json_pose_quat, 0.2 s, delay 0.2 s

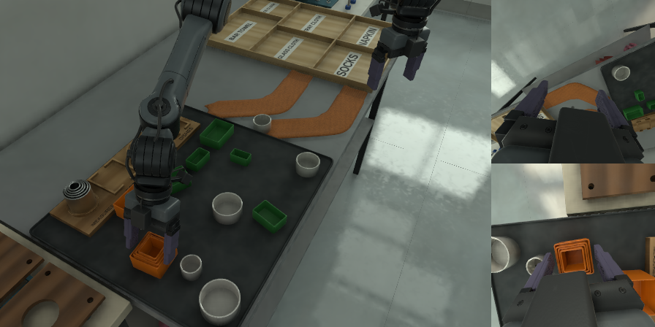R 509 -668 57, 24 -25 -94, -73 -68 0, 79. L 390 -38 231, 0 0 -100, 0 -100 0, 94. Base. Camera 992 -665 744, -65 28 -71, 39 92 0
{"right": {"position": [0.509, -0.668, 0.057], "rotation": [0.068, 0.903, -0.393, 0.160], "gripper": 0.079}, "left": {"position": [0.390, -0.038, 0.231], "rotation": [0.000, -1.000, 0.000, 0.000], "gripper": 0.094}, "base": [0.000, 0.000, 0.000]}

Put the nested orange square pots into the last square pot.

{"right": {"position": [0.509, -0.667, 0.057], "gripper": 0.062}}
